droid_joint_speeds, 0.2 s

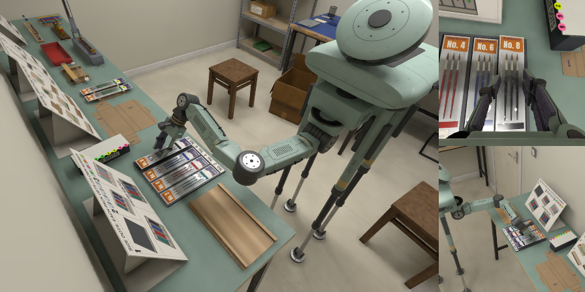R joints 0 90 80 94 -59 -96 86, 723 -409 51, 52 -8 -85, 4 -99 13, 43. Torso joints 621. Base. Camera 1041 337 851, -47 -54 -70, -79 61 6

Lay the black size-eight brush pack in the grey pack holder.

[0.05, -0.01, 0.01, -0.05, 0.02, 0.01, 0.00, 0.72, 0.000, 0.000, 0.000, 0.00]
